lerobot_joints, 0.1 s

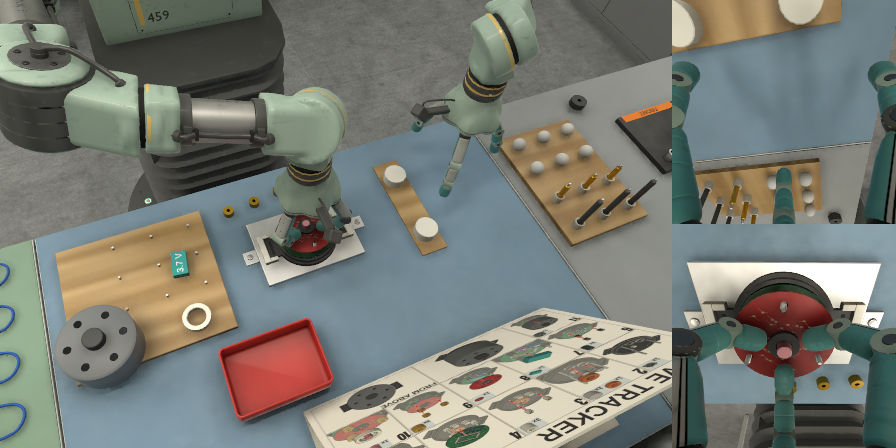R joints 101 1 -105 83 -105 92 -8, 487 72 46, 0 0 -100, -50 -87 0, 33, tips 0 -24 133, 22 13 133, -21 12 133. L joints 99 63 -94 107 -123 113 -153, 459 358 79, 0 0 -100, -94 -34 -1, 142, tips 0 82 147, 71 -41 146, -70 -41 147. Torso joints 252. Base. Camera 845 -93 721, -44 27 -86, 40 91 8
{"right_j1.pos": 101.0, "right_j2.pos": 0.7, "right_j3.pos": -104.5, "right_j4.pos": 82.6, "right_j5.pos": -105.0, "right_j6.pos": 92.4, "right_j7.pos": -8.3, "right_grip.pos": 23, "right_thumb_x.pos": 0.0, "right_thumb_y.pos": -24.4, "right_thumb_z.pos": 132.9, "right_index_x.pos": 21.6, "right_index_y.pos": 12.8, "right_index_z.pos": 132.9, "right_middle_x.pos": -20.9, "right_middle_y.pos": 12.4, "right_middle_z.pos": 132.8, "left_j1.pos": 98.6, "left_j2.pos": 62.6, "left_j3.pos": -93.7, "left_j4.pos": 106.8, "left_j5.pos": -122.8, "left_j6.pos": 113.0, "left_j7.pos": -152.7, "left_grip.pos": 100, "left_thumb_x.pos": 0.0, "left_thumb_y.pos": 82.0, "left_thumb_z.pos": 146.6, "left_index_x.pos": 70.8, "left_index_y.pos": -41.2, "left_index_z.pos": 146.4, "left_middle_x.pos": -70.4, "left_middle_y.pos": -40.7, "left_middle_z.pos": 146.8, "t1.pos": 251.6, "forward.pos": 0.0, "left.pos": 0.0, "turn_left.pos": 0.0}

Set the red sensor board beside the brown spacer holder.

{"right_j1.pos": 101.0, "right_j2.pos": 0.7, "right_j3.pos": -104.5, "right_j4.pos": 82.7, "right_j5.pos": -105.0, "right_j6.pos": 92.3, "right_j7.pos": -8.3, "right_grip.pos": 21, "right_thumb_x.pos": 0.0, "right_thumb_y.pos": -21.4, "right_thumb_z.pos": 132.9, "right_index_x.pos": 18.6, "right_index_y.pos": 10.9, "right_index_z.pos": 132.9, "right_middle_x.pos": -17.9, "right_middle_y.pos": 10.4, "right_middle_z.pos": 132.8, "left_j1.pos": 98.6, "left_j2.pos": 62.6, "left_j3.pos": -93.7, "left_j4.pos": 106.8, "left_j5.pos": -122.8, "left_j6.pos": 113.0, "left_j7.pos": -152.7, "left_grip.pos": 100, "left_thumb_x.pos": 0.0, "left_thumb_y.pos": 82.4, "left_thumb_z.pos": 146.7, "left_index_x.pos": 71.1, "left_index_y.pos": -41.3, "left_index_z.pos": 146.3, "left_middle_x.pos": -70.0, "left_middle_y.pos": -40.4, "left_middle_z.pos": 147.2, "t1.pos": 251.7, "forward.pos": 0.1, "left.pos": -0.1, "turn_left.pos": 0.0}
